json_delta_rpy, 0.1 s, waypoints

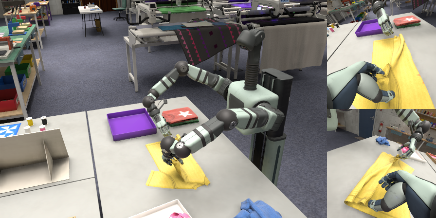R 473 -130 84, -50 -1 -87, 14 99 -9, 46, tips 12 10 105, 17 69 105, 3 68 105, -10 69 102. L 526 161 88, -58 0 -82, -41 86 29, 45, tips 13 -10 105, 18 -68 106, 3 -68 105, -11 -69 102. Base. Camera 896 1185 893, -26 -86 -44, -95 30 -3

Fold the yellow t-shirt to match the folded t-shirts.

{"right": {"position": {"x": -0.8, "y": 0.0, "z": 0.1}, "rotation": {"roll": 0.0, "pitch": 0.5, "yaw": 0.0}, "grip": 0.73, "thumb": {"thumb_x": -0.1, "thumb_y": -19.8, "thumb_z": -1.4}, "index": {"index_x": -5.1, "index_y": 20.3, "index_z": -1.2}, "middle": {"middle_x": 2.1, "middle_y": -31.6, "middle_z": -40.3}, "ring": {"ring_x": 2.1, "ring_y": -35.7, "ring_z": -42.9}}, "left": {"position": {"x": 0.0, "y": 0.1, "z": -0.1}, "rotation": {"roll": -0.1, "pitch": 0.5, "yaw": 0.0}, "thumb": {"thumb_x": 0.1, "thumb_y": -0.1, "thumb_z": 0.0}, "index": {"index_x": -0.2, "index_y": -0.5, "index_z": 0.2}, "middle": {"middle_x": 0.6, "middle_y": -0.2, "middle_z": 0.0}, "ring": {"ring_x": 0.0, "ring_y": -0.2, "ring_z": 0.0}}, "base": {"forward": -1.0, "left": 0.0, "turn_left": 0.0}}
